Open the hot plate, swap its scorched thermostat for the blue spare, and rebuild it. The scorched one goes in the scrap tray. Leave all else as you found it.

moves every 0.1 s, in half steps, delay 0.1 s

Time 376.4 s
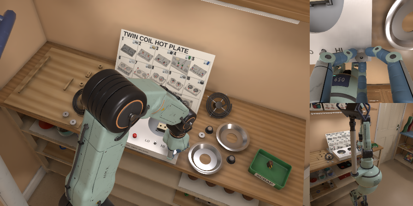C553 R528738372500600500550500413022t500481646i518507646m485512646e484610335

R500498500500616500500t500514494i480497491m511482491
R497498500500616500500t500515493i479499490m512478489
R497498500500608500500i478502491m511475489
R497498500500568500500i477504490m511475488
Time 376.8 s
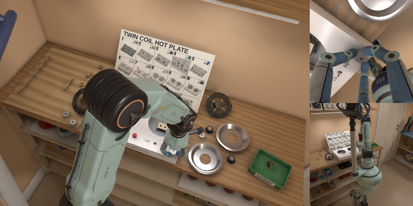C553 R528738372500600500466500406022t500483646i518502645m486515646e484610335

R497500500500526500500i477504490m510475488
Ri477506491m510473488
hold
Rt501511494i483502493m510481491
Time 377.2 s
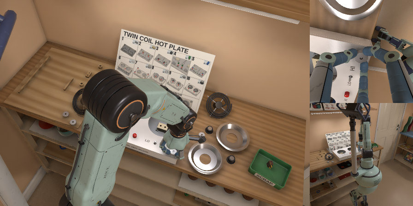C553 R528738372500600500439500421021t500482646i517502645m486515646e484610335

Rt500504498i495501498m504494498
Rt500499500i501500500m499501500
Rt500497500i502501500m497501500
R498496501t500495500i503503500m494501500
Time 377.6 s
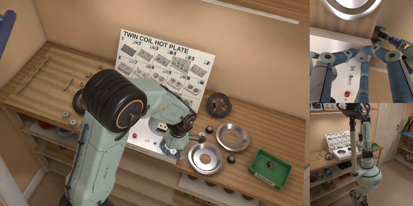C553 R528738372501600500439500421025t500481646i519502645m487517646e484610335

R500484500500496500500t500490500i508509500m489502500
R502470503500490500500i509510501m491499501
R513462511500470500500i505510501
R525464517500448500500i501506501
